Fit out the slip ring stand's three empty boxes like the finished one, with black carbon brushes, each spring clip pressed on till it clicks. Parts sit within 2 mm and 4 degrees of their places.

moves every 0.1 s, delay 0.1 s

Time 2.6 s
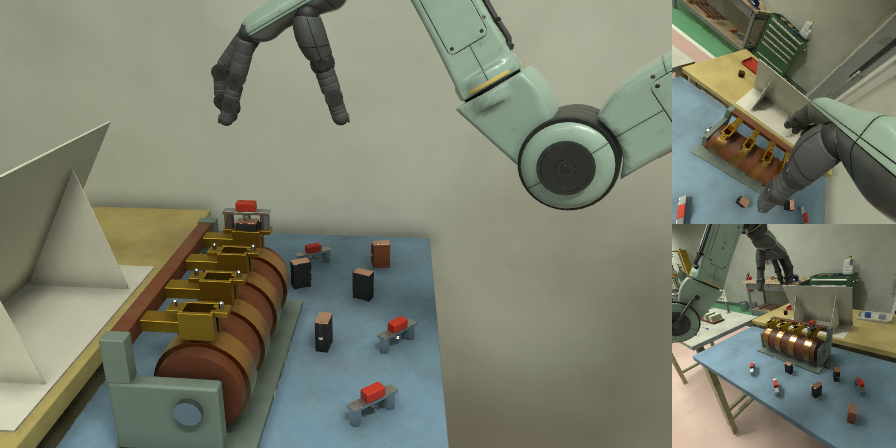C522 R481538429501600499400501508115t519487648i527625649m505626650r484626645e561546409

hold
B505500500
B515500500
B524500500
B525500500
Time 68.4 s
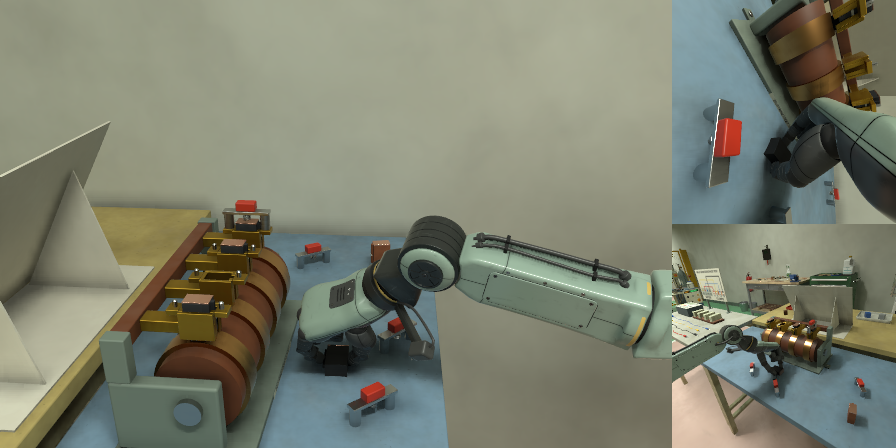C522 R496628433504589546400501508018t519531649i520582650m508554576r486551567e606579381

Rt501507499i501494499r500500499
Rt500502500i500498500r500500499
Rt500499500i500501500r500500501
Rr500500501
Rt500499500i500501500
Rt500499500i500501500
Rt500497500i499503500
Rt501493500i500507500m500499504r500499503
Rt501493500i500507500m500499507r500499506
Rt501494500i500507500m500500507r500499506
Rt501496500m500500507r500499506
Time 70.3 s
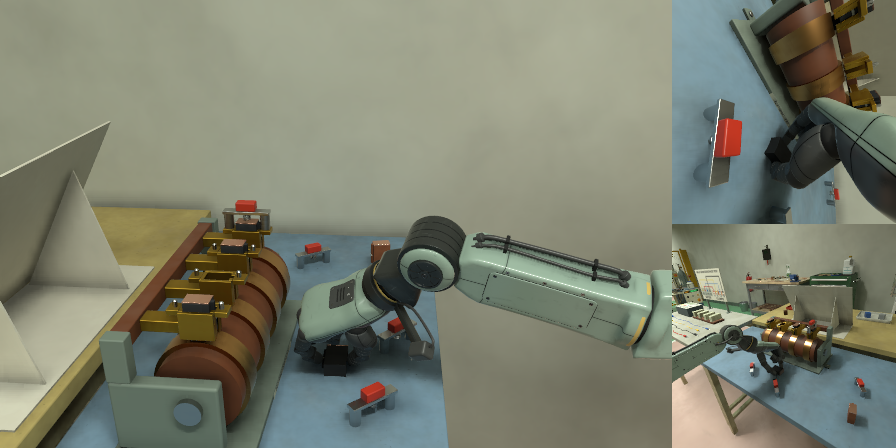C522 R496628433504589546400501508018t520531648i520584649m508552585r487548576e606579381

R500499502495500500500m500500499r500501499
R500498502492500501500m500500503r500500502
R500497502490500501500t500495500i500502500m500500505r500500504
R500497503488500501500m500500507r500499506
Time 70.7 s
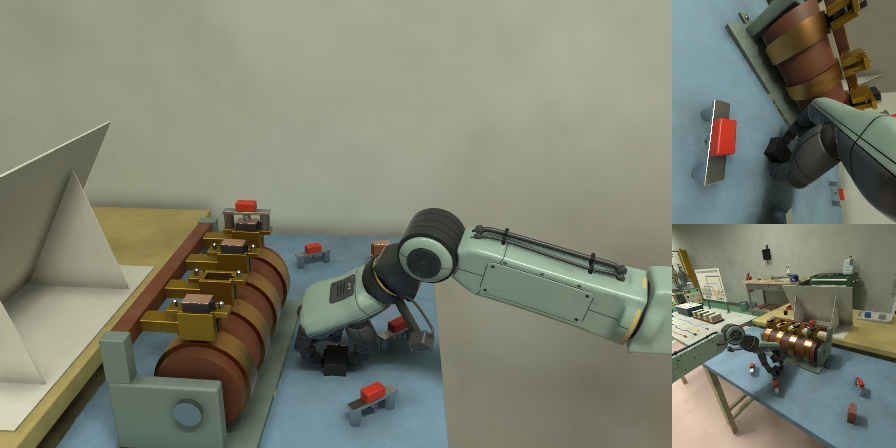C522 R496628433504591541400501508022t520529649i520587650m508552582r487549574e605579382

R500497504486500501500t500496500i500501500m500499504
R501498505484500501500m499500503
R501499504484500502500
R500499504485500502500
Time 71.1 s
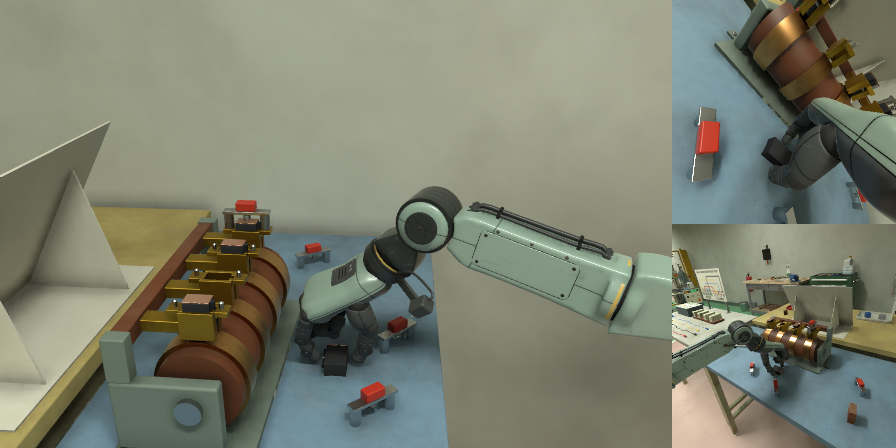C522 R496627433503598520400501508027t519524649i520589650m508552589r487548580e602578386

R500500504485500501500
R500500504484500501500
R500500504484500501500
R500500504485500501500
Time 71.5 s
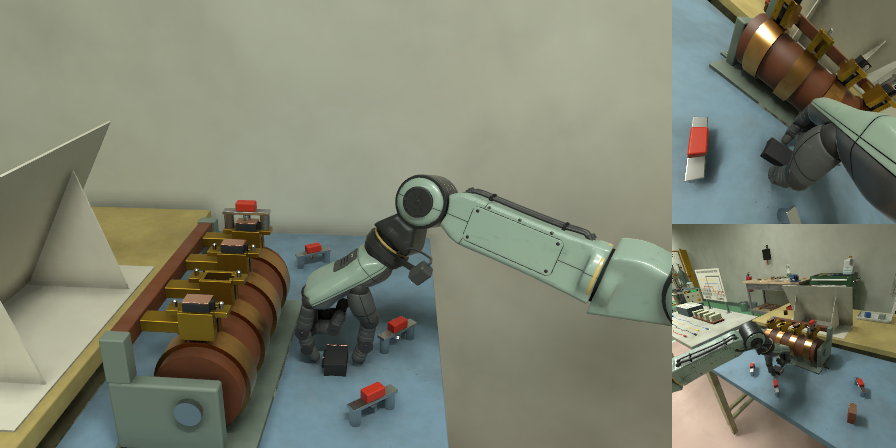C522 R496627434501600497400501507028t519524649i520589650m508552589r487548580e598577391

R501500504485501502500
R501500504484501502500
R501501503484500501500
R500501504485500501500
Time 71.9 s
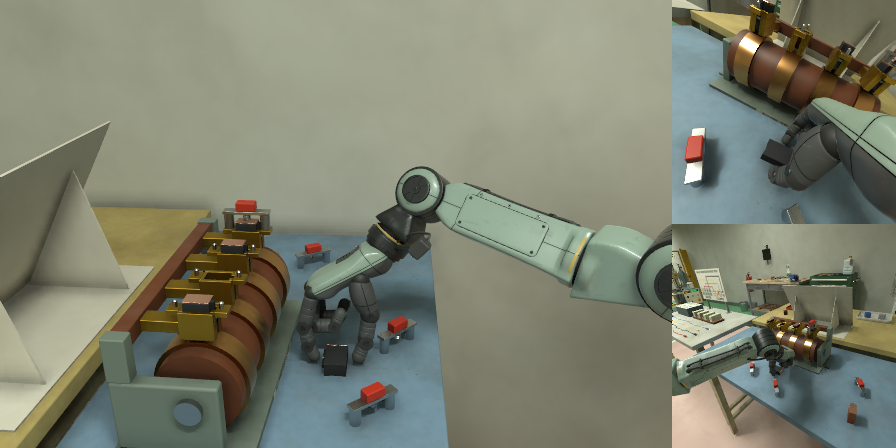C522 R496627434499596473400501508028t519524649i520589650m508552589r487548580e595575398

R500502504485500501500
R500501503485500502500
R500501503485500502500
R501501503487500501500
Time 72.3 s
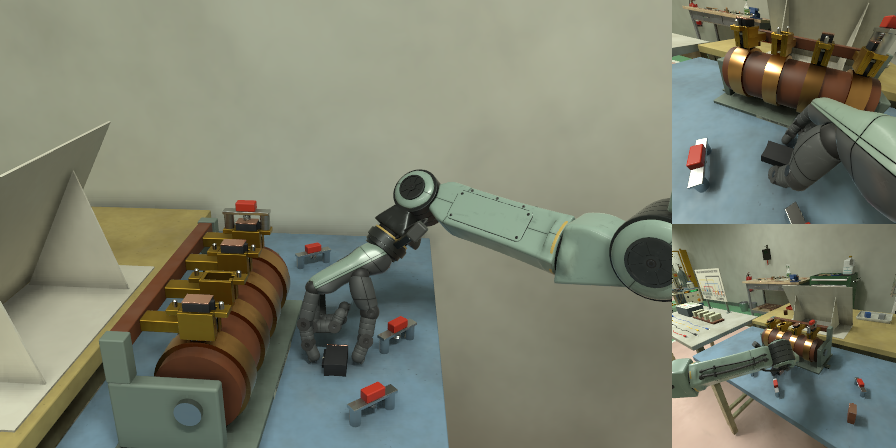C522 R496627434498587451400501507028t519524649i520589650m507552589r487548580e591572406

R500501503489500501500
R500501502492500501500
R500500501495500500500
R500500500497501500500
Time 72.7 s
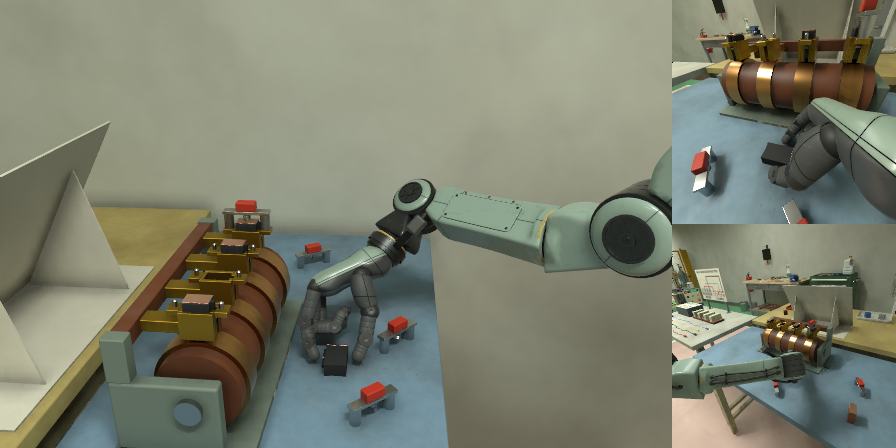C522 R496627435497578437400501506028t519524649i520589650m508552589r487548580e587568412

hold
R501500500500500500500
hold
hold
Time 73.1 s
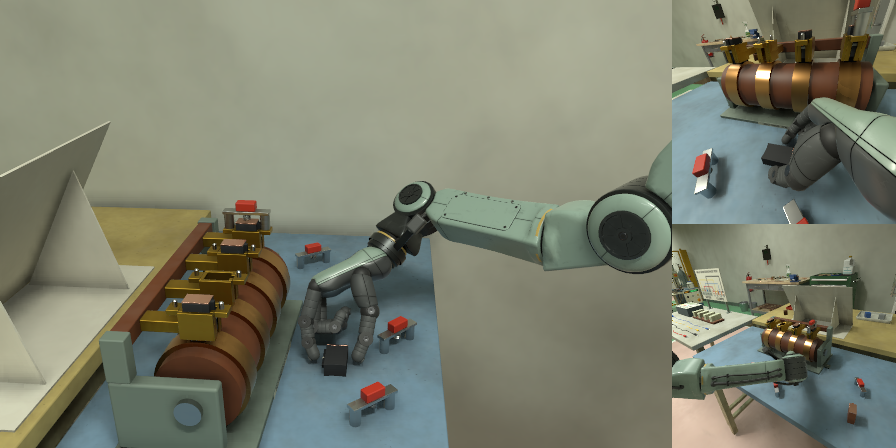C522 R496627435496576435400501507028t519524649i520589650m508552589r487548580e587568413

hold
R499502500
R498504500500499500500
R498504500
R499503501
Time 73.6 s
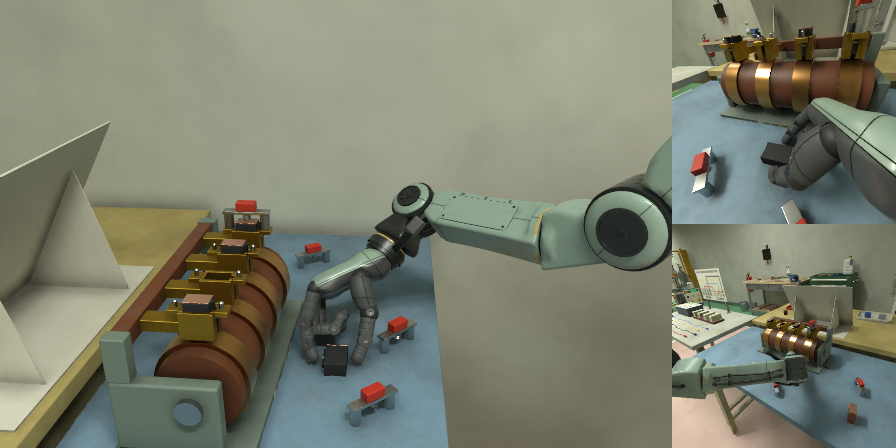C522 R496628435497576435400501506028t520523649i520589650m507552589r487548580e586567414

hold
Rt498501500
hold
Rt497501500
Rt497503500i499498500
Rt498506500i500495500
hold
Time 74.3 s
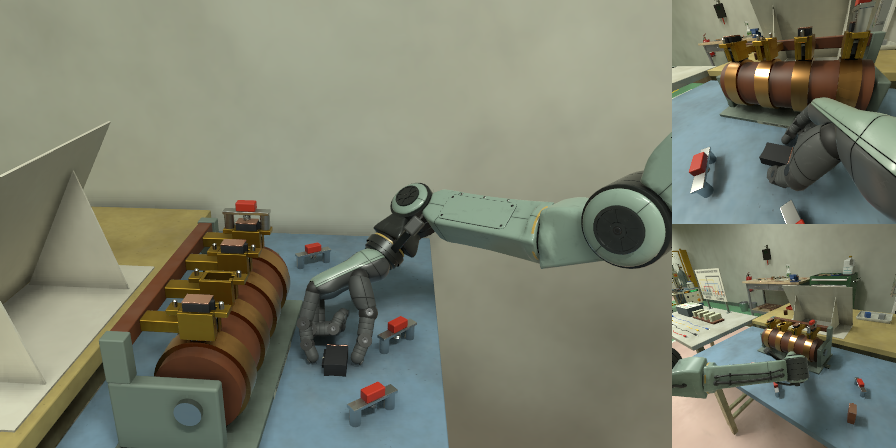C522 R495628435497576435400501506028t521523649i520589650m507552589r487548580e586567414

Rt498506500i500494500
Rt498506500i500494500
Ri500494500
Rt498506499i500494500
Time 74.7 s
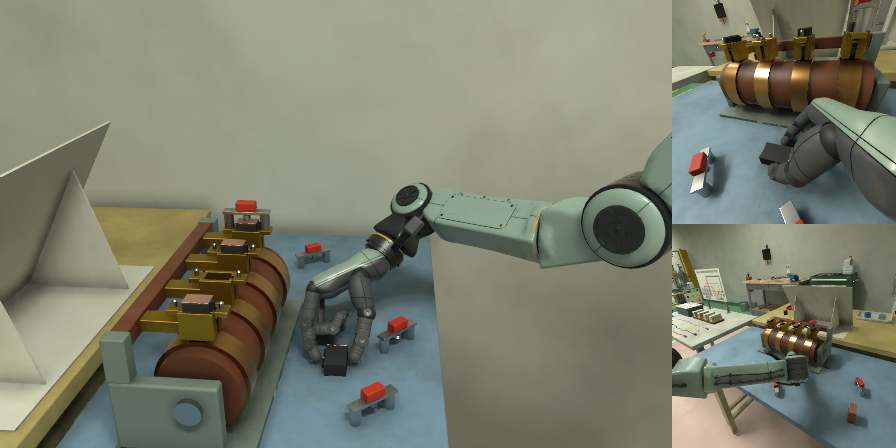C522 R495628435497576435400501506022t521527649i520584650m507552589r487548580e586567414

Rt498504499i500496499
Rt499507498i501493498m500500499r500501498
Rt499511497i501490497m501500496r500500496
hold
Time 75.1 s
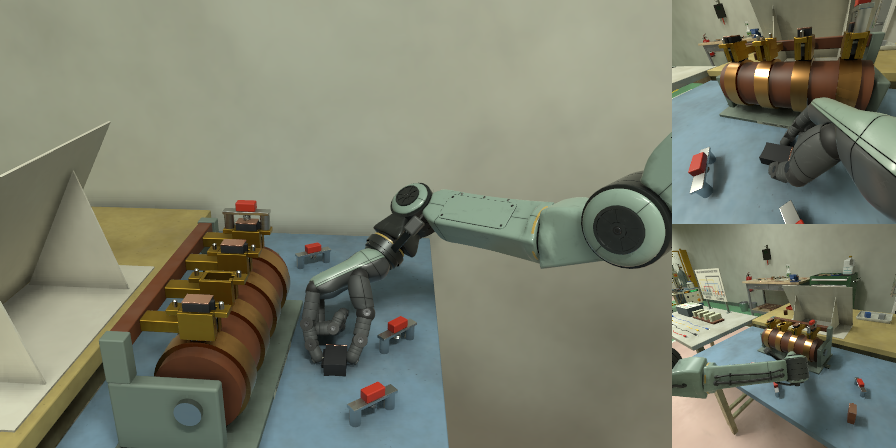C522 R495628435497576435400501506018t521530649i520581651m507552589r487548580e586567414

Rm500500496r500500496
Rm500500496r500500497
Rt499510498m500500496r500500497
Rm500500496r500501497
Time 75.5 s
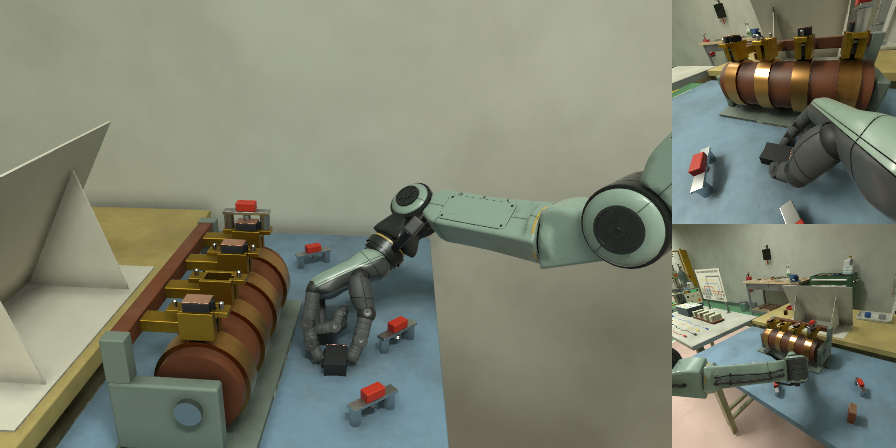C522 R495628435497576435400501506017t521530649i520580650m508552584r487548575e586567414

hold
Rm500500496r500501497
hold
Rm500501497r500501497
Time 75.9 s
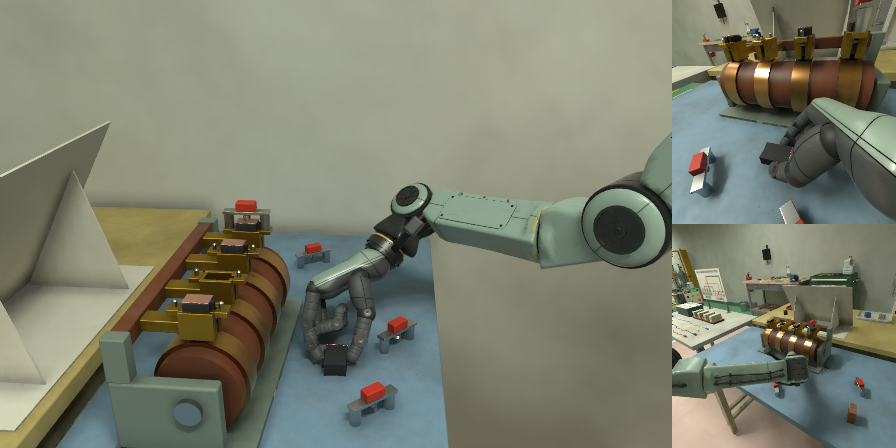C522 R495628435497576435400501506017t521530649i520580650m508552580r487549572e586567414

hold
R500500499
R500499499m500501499r500502498
R500497499502500500500t499509498i501492498
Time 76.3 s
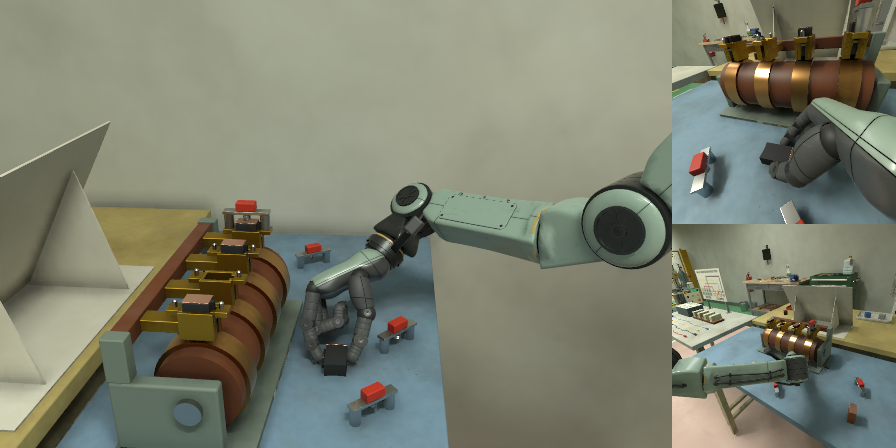C522 R495628435497576435400501506018t521530649i520580650m508553577r486550568e586567414

R500496499504500500500t500506499i501495499r500501500
R500496498507500499500t501505499i501496499m500499503r500499503
R500496498509500499500m500499504r500498504
R500495497511500499500i500494499m500499504
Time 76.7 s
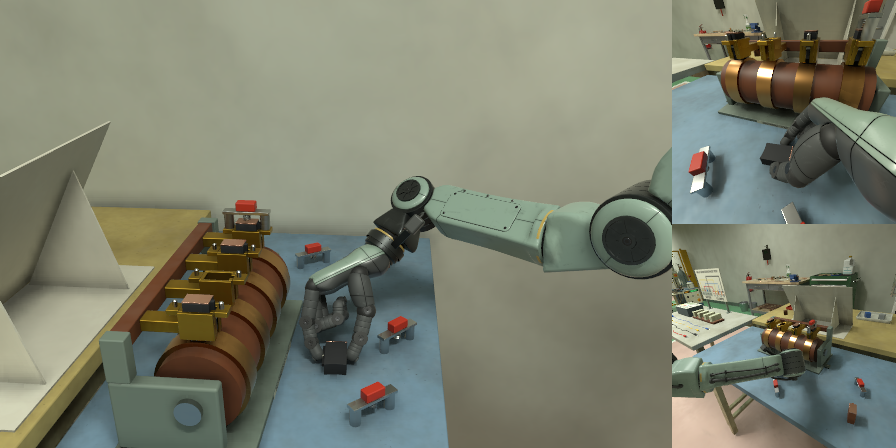C522 R495627435497581441400501506018t520530649i520581650m508553578r487551569e587568411

R500495498511500499500t501506499
R500497499507500500500t501505499r500500501
R500499499t501506499i501493499
Rt501507499m500500499r500500499
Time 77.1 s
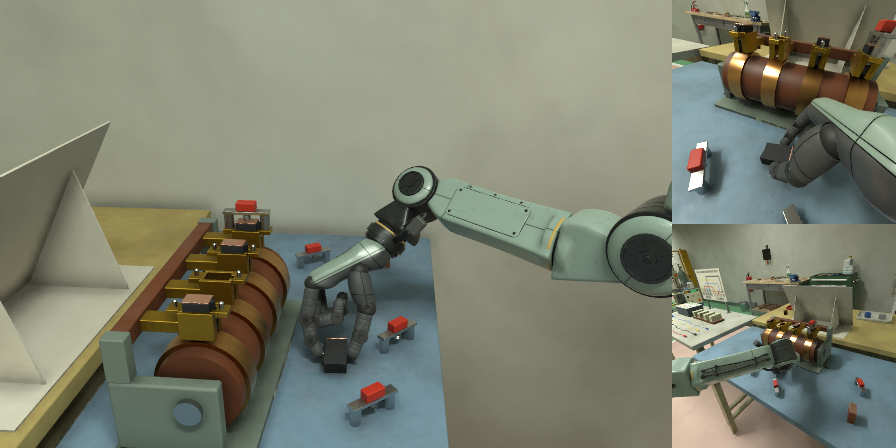C522 R495626435498588452400501507018t521530649i520581650m508553580r486550571e590571406

Rt500508498i501492498m500501498
Rt500509498i501491498m500501497r500501497
Rt501510498i502490498
Ri501490498m500500498r500501498
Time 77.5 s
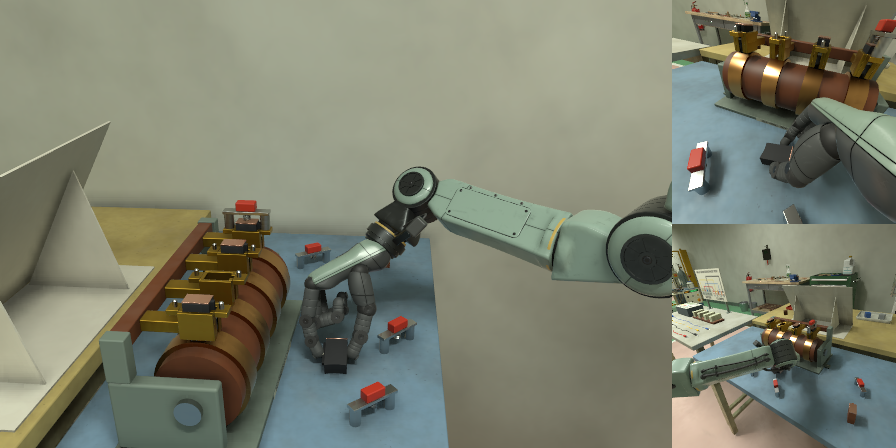C522 R495626435498588452400501507018t520530649i520581650m508554578r486551569e590571406

hold
R500499500501500500500
R500498500503500499500
R500497499506500499500
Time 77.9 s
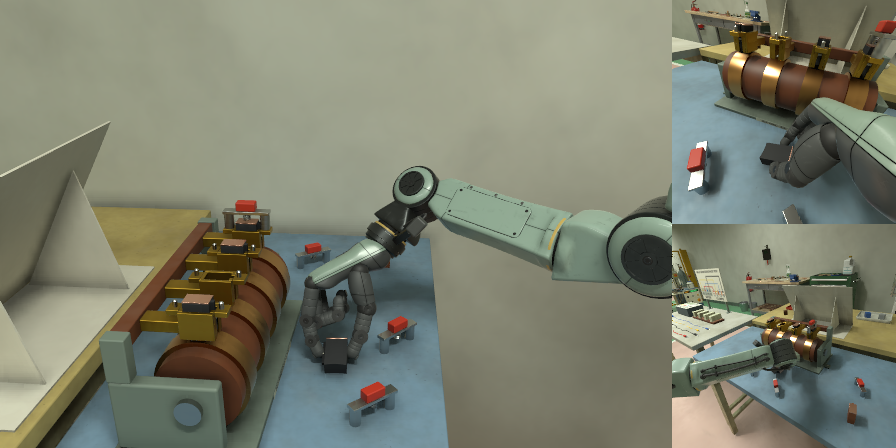C522 R496626435498588453400501507018t521530649i520581650m508554576r486551568e590572406

R500496498509500499500
R500496497510500499500
R500496496512499499500
R500496497513499499500
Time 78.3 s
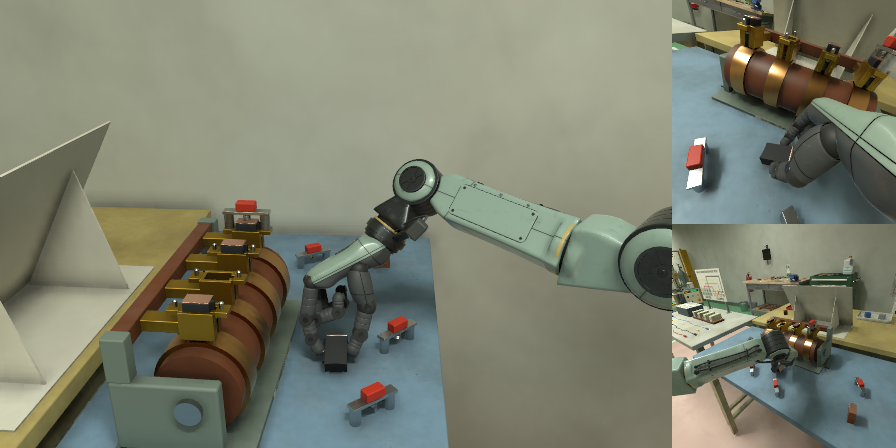C522 R496624435499594466400501507018t521530649i520581650m508554576r486551568e592573402

R500497496514500499500
R500497496516500499500
R500497496516500499500
R499497496516500499500
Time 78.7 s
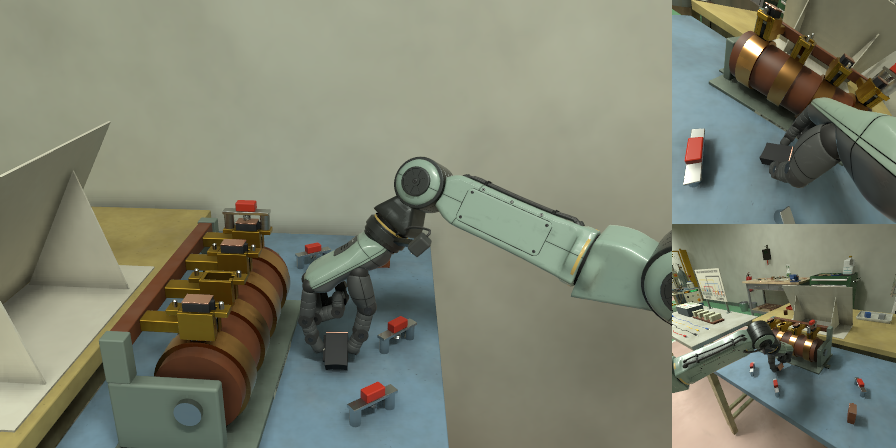C522 R496623434500599488400501506018t521530649i520581650m508554576r486551568e596576395

R499497496516500498500
R500498496516500498500
R499498497516500499500
R500499496516500499500
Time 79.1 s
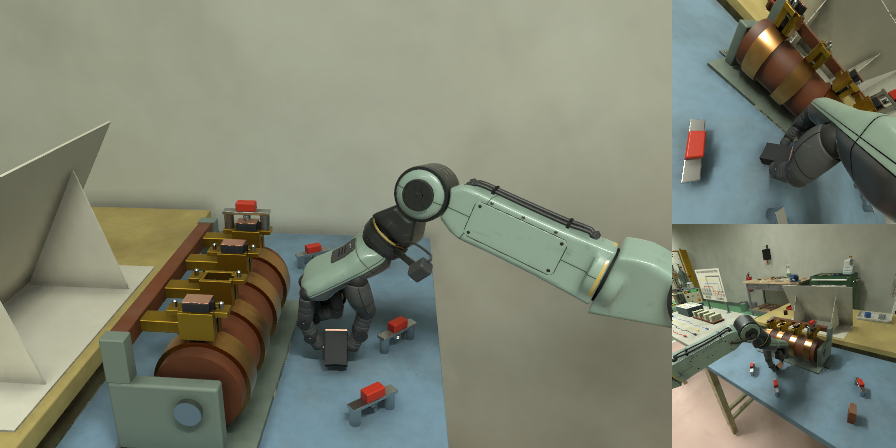C522 R495622434502599512400501507018t521530649i520581650m508554576r486551568e599577389

R500499496516500499500
R500500496515500498500
R499500497516500498500
R500501497516500499500
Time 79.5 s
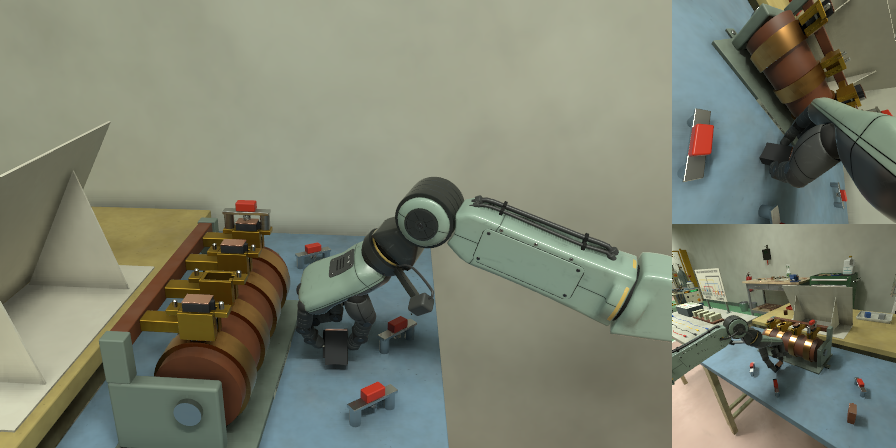C522 R495622434504593536400501508018t521530649i520581650m508554576r486551568e603579384

R500502496516499499500
R500502497516500499500
R500503497515500499500
R500503497514500499500
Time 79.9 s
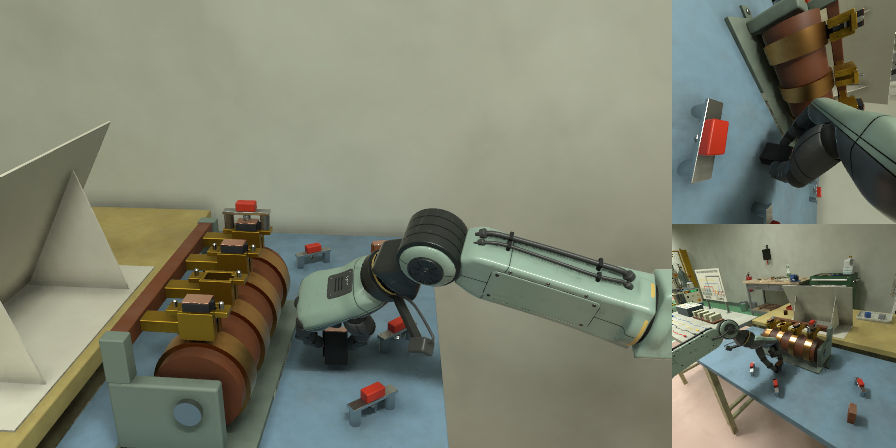C522 R496622434505582557400501508018t521530649i520581650m508554576r486551568e606579381

R500502497512500499500
R499502498511499499500
R500503498510500499500
R501503499508500499500
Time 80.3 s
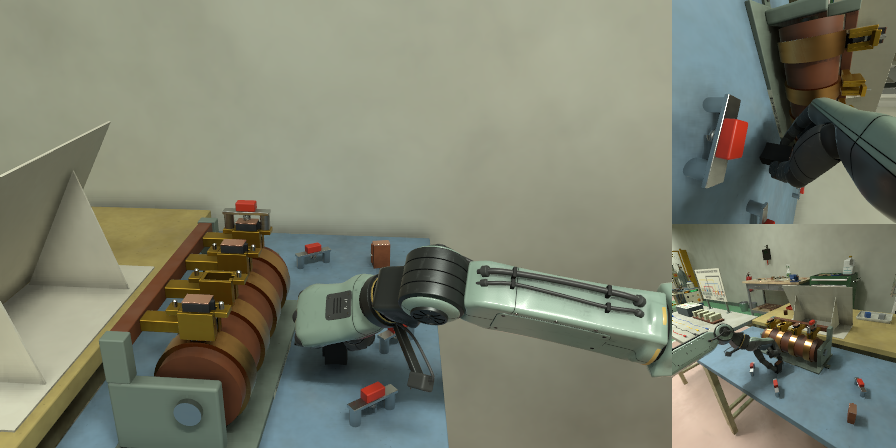C522 R495623434506570571400501507018t521530649i520581650m508554576r486551568e608580379

R500501499505500499500
R500500499503500500500
hold
hold
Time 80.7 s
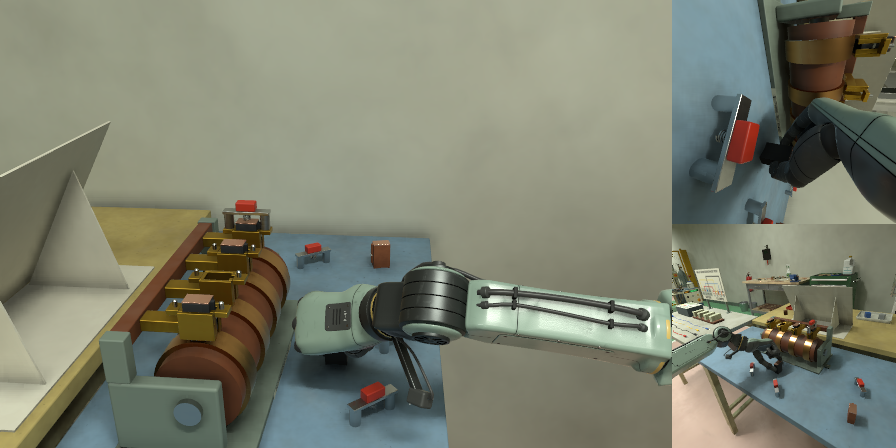C522 R495623433506565576400500508018t521530649i520581650m508554576r486551568e608580378

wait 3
R500501500
R500502500
R500502500
R500502500
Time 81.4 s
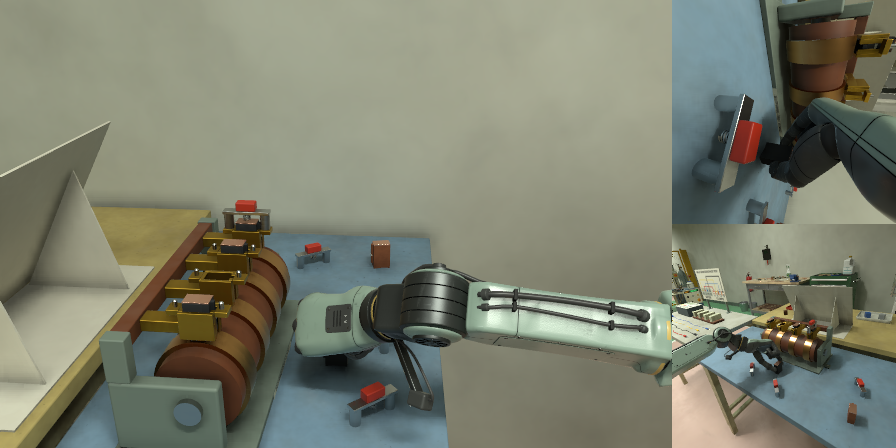C522 R495624433506565576400500508018t521530649i520581650m508554576r486551568e608580378

hold
hold
Rt501507499i501493498
Rt500502500i500498500
Rt500499500i500501500
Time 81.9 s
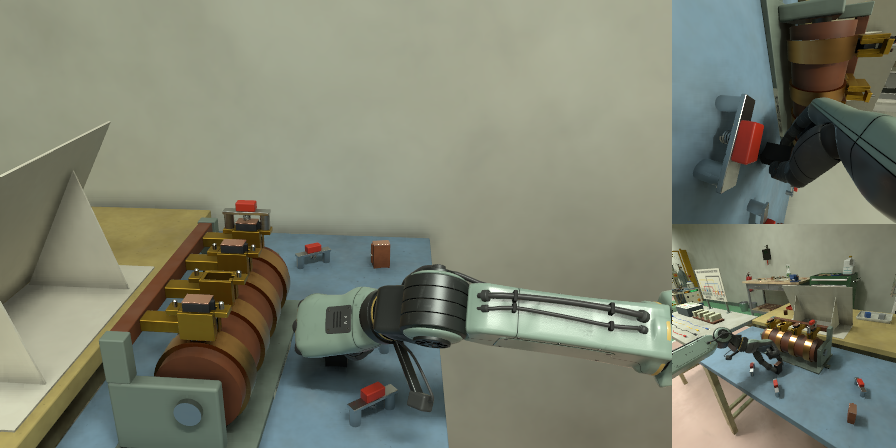C522 R495624433506565576400500508018t521530649i520581650m508554576r486551568e608580378

hold
Rt500499500i500501500
Ri500501500
Rt500497500i499503500
Rt500494500i500507500m500499504r500499503
Rt499494500m500500507r500499506
R500500500m500500507r500499506
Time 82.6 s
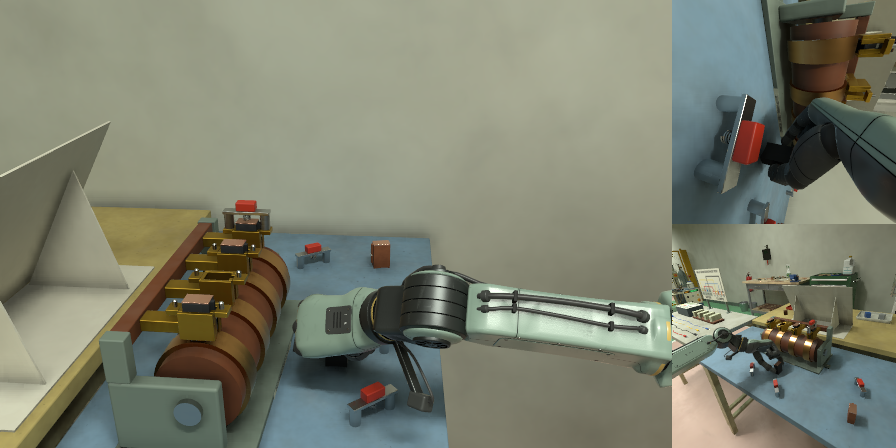C522 R495624433506565576400500508026t521525649i520587650m508553578r487551569e608580378

Rt499499500m500500507r500499507
Rm500499506r500499506
Rm500499505r500499505
hold
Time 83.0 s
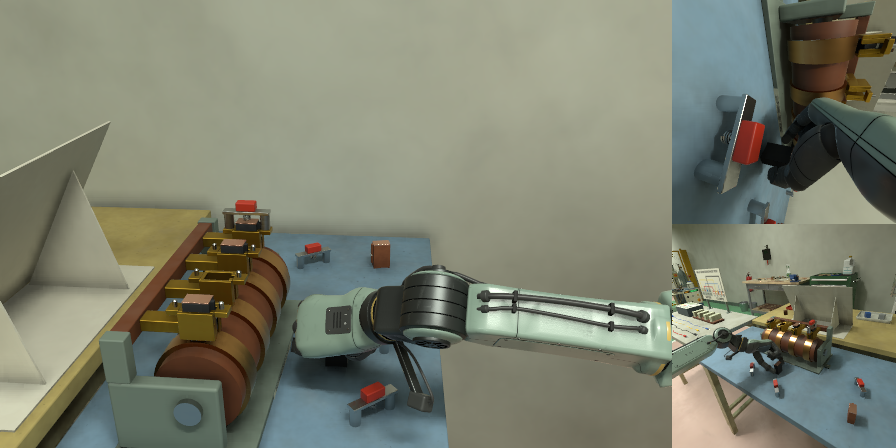C522 R495624433506565576400500508029t520523649i520590650m508552587r487549578e608580378

Rr500499501
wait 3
R500498499
R500496499
R500493498499500500500
R500490498498500500500
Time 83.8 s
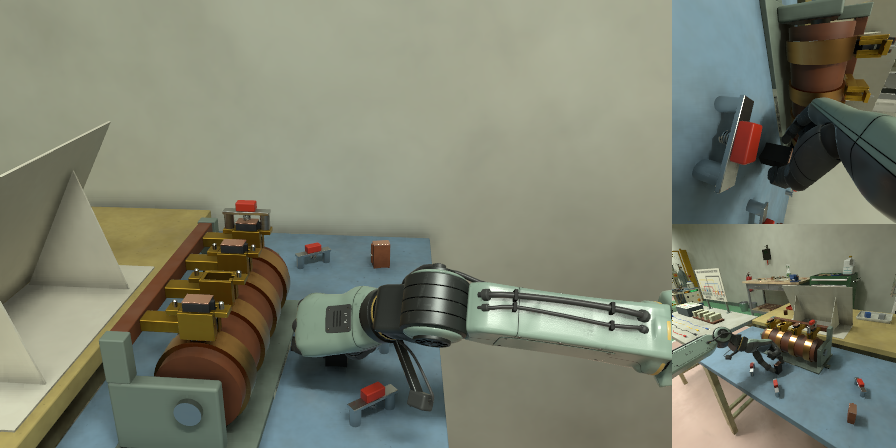C522 R495623433506565576400500508029t520523649i520590650m508552589r487548580e608580378

R500488498498500500500
R500487499497500500500
R500486499495500500500
R500487500494500500500
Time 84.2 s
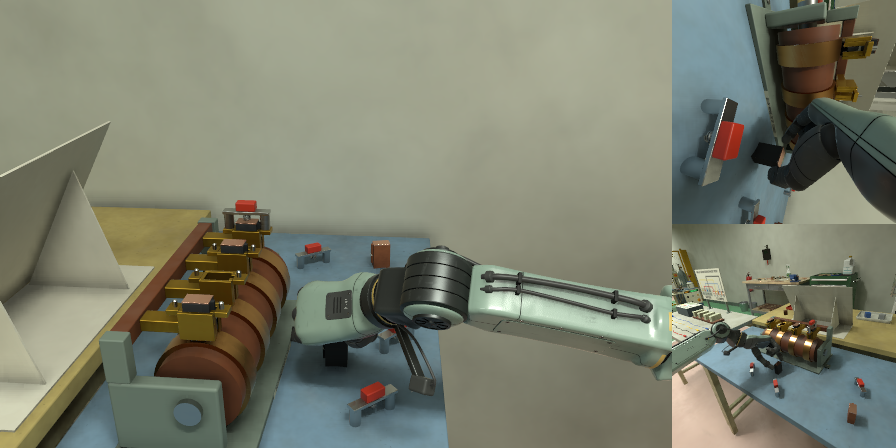C522 R495618432506568574400501507029t520523649i520590650m508552589r487548580e608580378

R500488501493499501500
R501489503492497501500
R502489504489495500500
R503490505486492500500
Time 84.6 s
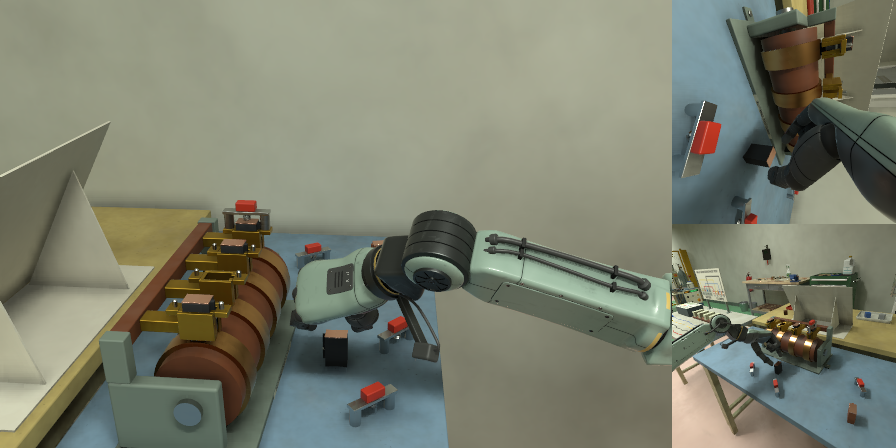C522 R495613432504575566400501505029t520523649i520590650m508552589r487548580e608580379

R503490505485490500500
R503491505485489499500
R501493505487488499500
R501496505489488498500
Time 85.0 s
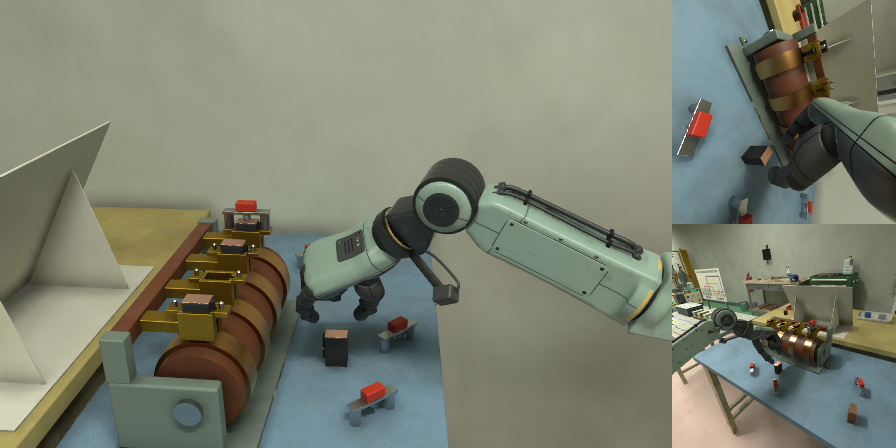C522 R496610433496587548401501490029t520523649i520590650m508552589r487548580e606579382

R501498504490489498500
R500498504490489498500
R500498504491488497500
R500498503492487497500
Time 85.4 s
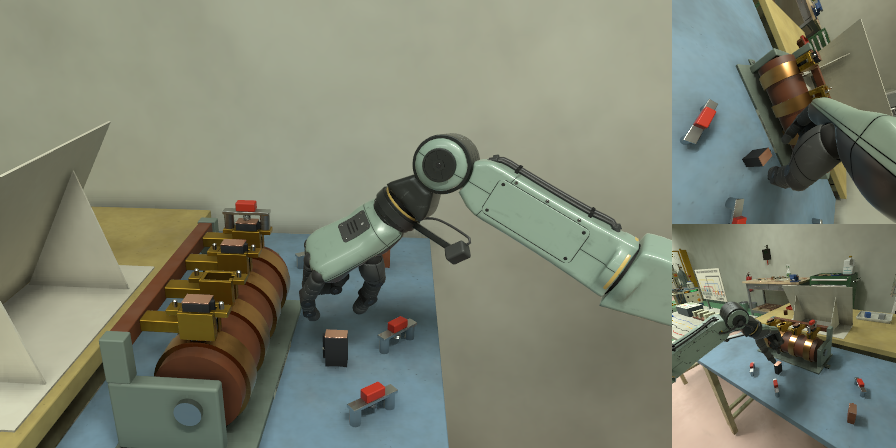C522 R497609434492593535403501474029t520523649i520590650m508552589r487548580e601578388

R500498503492487497500
R500499503493487496500
R500499503494486496500
R500499502494485496500
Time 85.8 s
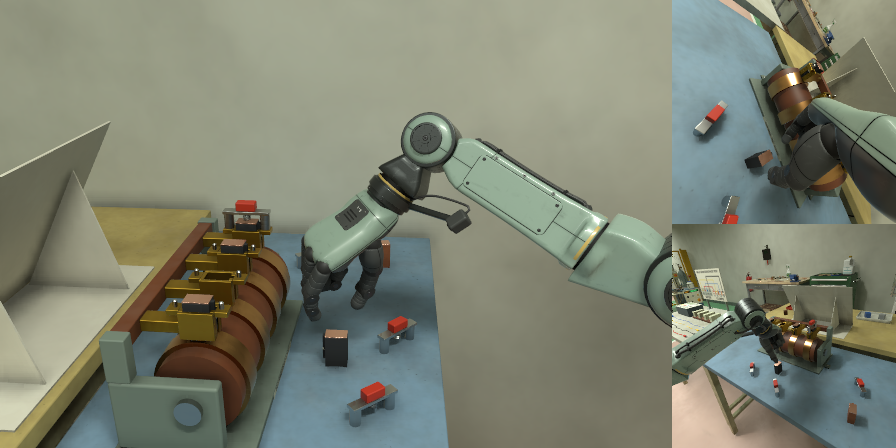C522 R497608434490597521412501453029t520523649i520590650m508552589r487548580e595575395

R500499502494485496500
R500499502495485497500
R500499501497486497500
R500499501498488498500
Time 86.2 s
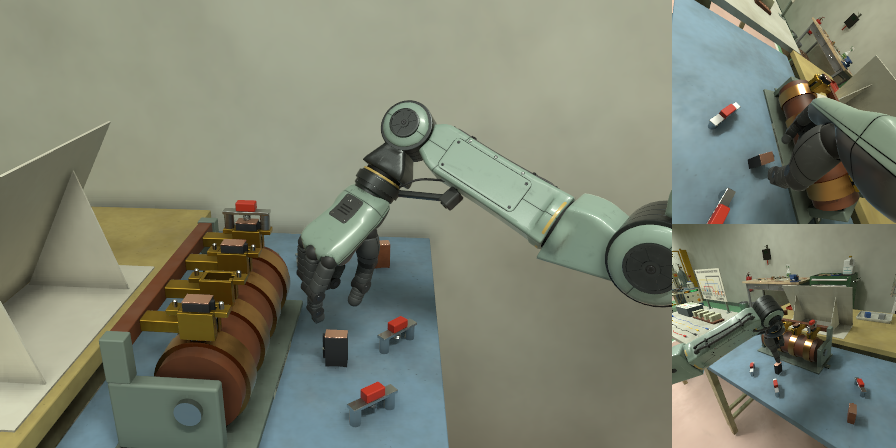C522 R497608435492599512423501436029t520523649i520590650m508552589r487548580e587571403

R500499501498491498500
R500500501499494499500
hold
hold
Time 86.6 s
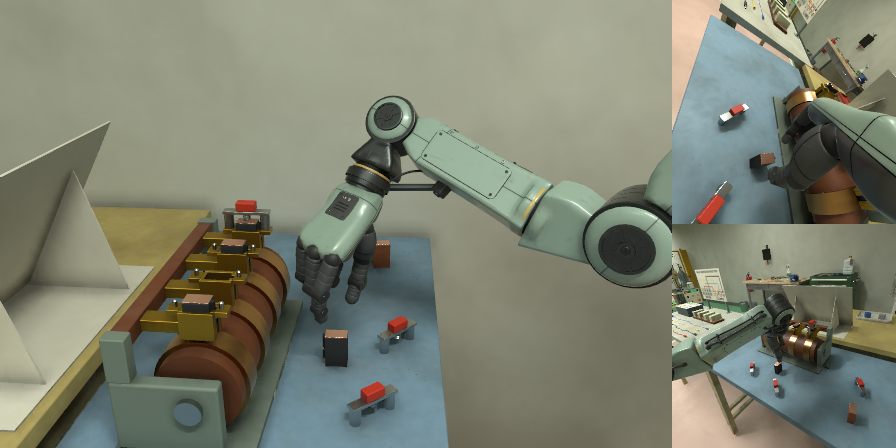C522 R497608435493599507436501423029t520523649i520590650m508552589r487548580e583568407

hold
Rt500499500i500502500m499500501
Rt500492501i501511501m499502514
Rt499479501i502522501m498514538
Rt500473500i506529499m498548555
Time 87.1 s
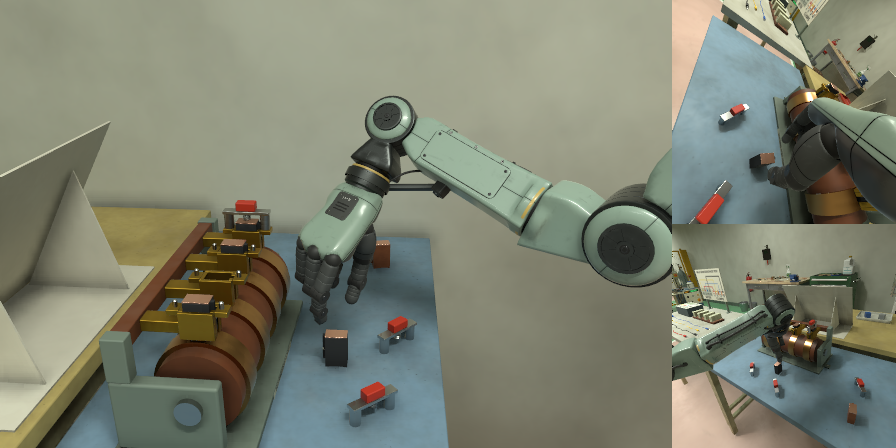C522 R497608435493599507436501423032t520521649i520593651m508552592r487548580e583568407

Rt500473498i507520499m499562546
Rt500482497i507511499m502552522
Rt500491498i506506499m502529503
Ri503504499m502516499
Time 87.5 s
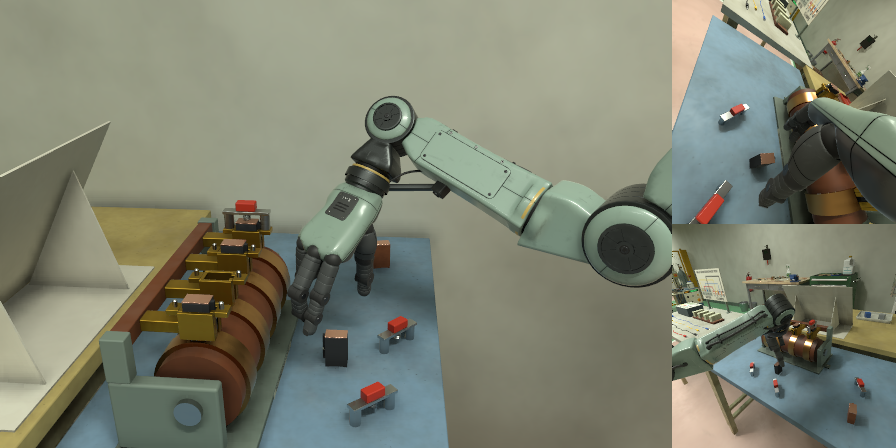C522 R497608435493599507436501423107t519490648i527621650m506610650r487548580e583568407

hold
Rt500507501i500497500m500495500
R500500500500498499500t500510501i500493500m500487500
R500501500499497499500t500512501i500490500
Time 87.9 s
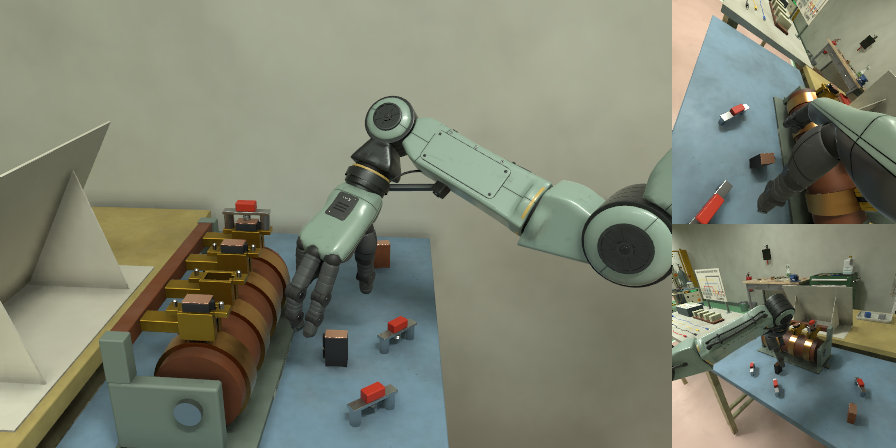C522 R497608435493599507436501423115t519488648i530624650m508624650r487548580e583568407

R500501500499497499500t500511500i500490500m500490500
R500501500500496500500t500510500i500490500m500491500
R500501500500494500500t500511500i500490500m500490500
R500501500499493499500t500511500i500489500m500489500
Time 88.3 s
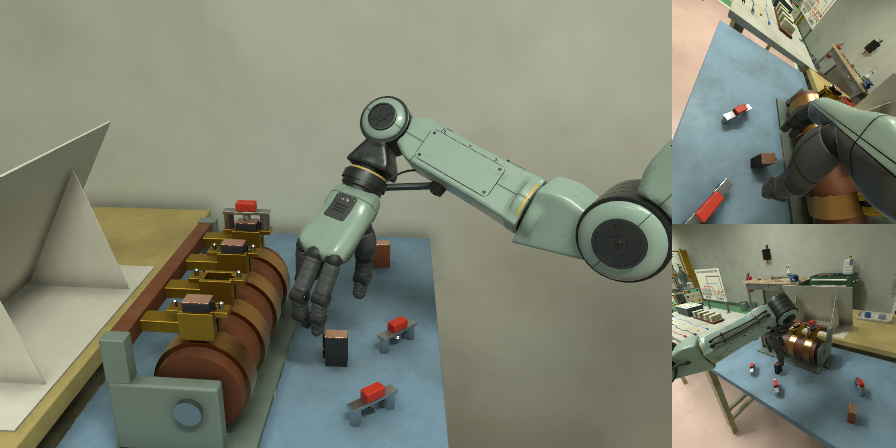C522 R497608435494600506440501420090t520502649i530613650m508610650r487548580e581567408

R499501500499493498500t500512500i500489500m500489500
R499502501499493499500t500510500i500489500m500489500
R500502501499492499500t500510500i500489500m500489500
R501502500500493499500t500509500i500489500m500489500
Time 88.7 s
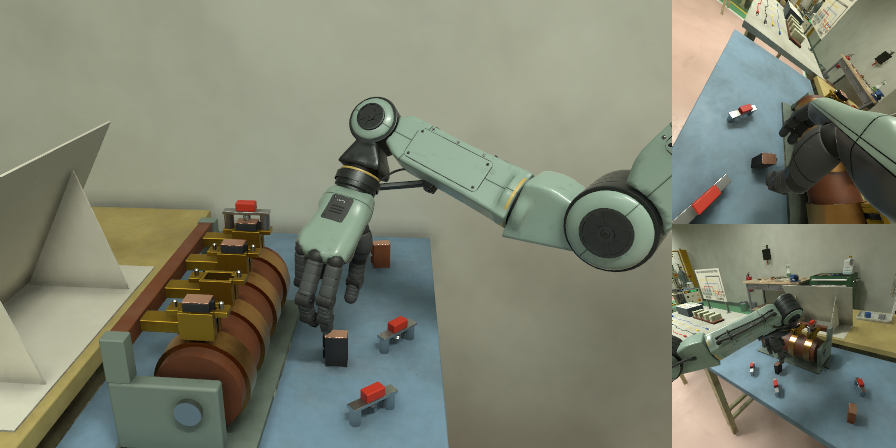C522 R497609435495600504450501414060t519516649i530597650m508594650r487548580e578565410

R500501500500493499500t500509500i500489500m500495500
R500501500499493499500t500508500i500496500m500495500
R499501500499493499500t500503500i500496500
R500502500500493498500t500503500
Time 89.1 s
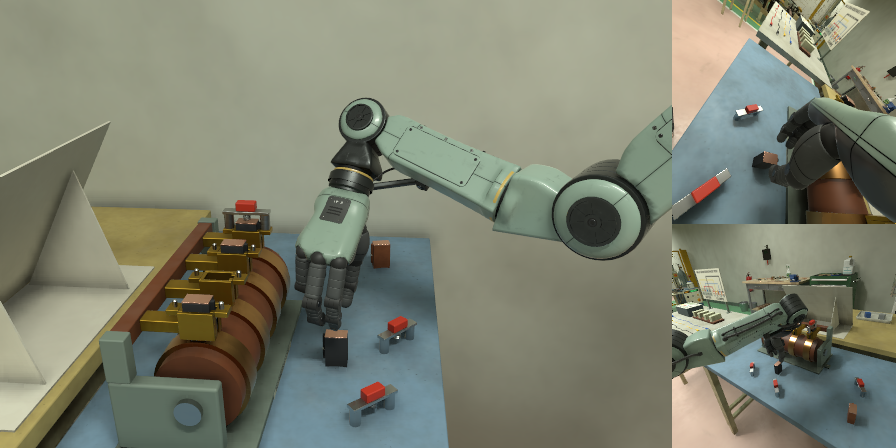C522 R497609435495600503459501409040t519526649i530585650m508585650r487548580e575562412

R500501500500493498500i500497500r500500499
R500501500499493499500t500499500i501500500r500501500
R499501500500493499500t500501500i501500500r500501500
R500502500500493499500r500500501
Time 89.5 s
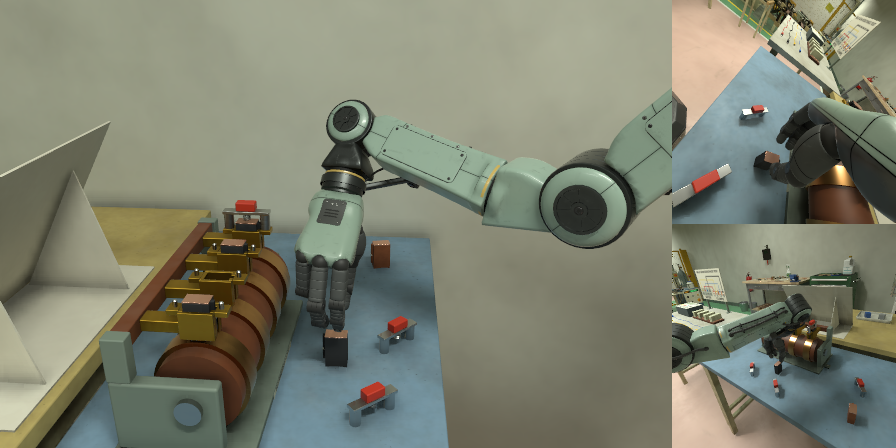C522 R497610435497600502469501405034t519529649i530583650m508583650r487548579e571559414

R500502500500493499500i500499500
R499501500500493499500
R500501500500492498500
R500501500499493498500
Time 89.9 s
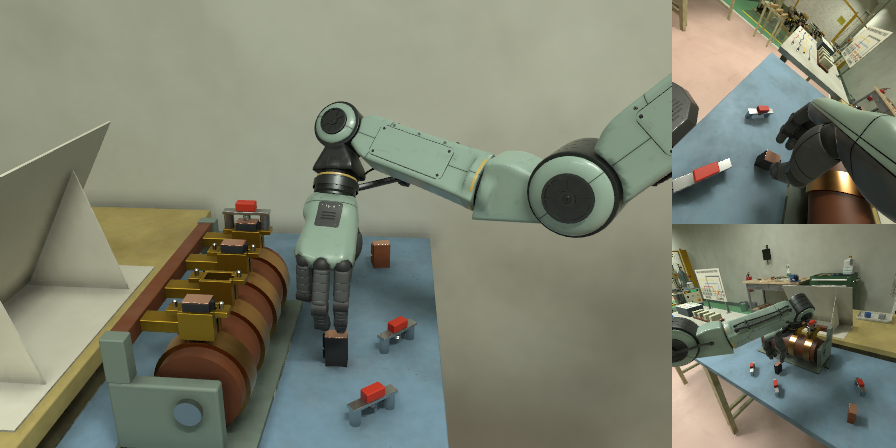C522 R497611435498600502479501402034t520530649i531583650m508583650r487548580e568556416

R499501500500494499500
R500501500500495499500
R500501500500497499500
R500500500500498500500
